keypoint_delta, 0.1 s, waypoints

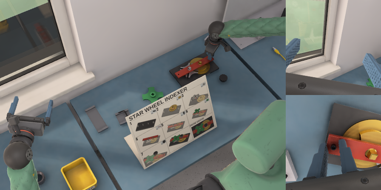R 349 1591 1274, 0 100 1, -53 1 -85, 19. L -395 1110 689, 6 7 100, 99 10 -7, 110. Base. Camera 1647, -1 84 54, 100 1 0

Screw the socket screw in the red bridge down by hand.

R500499500490501484509501516 L500500500500500500500500500 B500501500
